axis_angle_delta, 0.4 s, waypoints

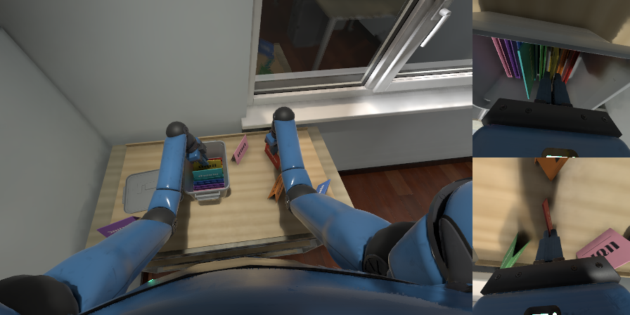R 595 -251 98, 0 0 -100, -30 95 0, 1. L 576 70 102, -1 -31 -95, 100 -5 0, 9. Base. Camera 100 -9 854, 54 -7 -84, -13 -99 0

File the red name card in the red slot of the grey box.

right position: -0.2 2.1 7.7; rotation: -0.05 -0.69 0.73 7.2; gripper: 0.0
left position: -1.5 2.4 5.8; rotation: 0.19 0.22 0.96 13.2; gripper: 3.4
base: 0.0 0.0 0.0
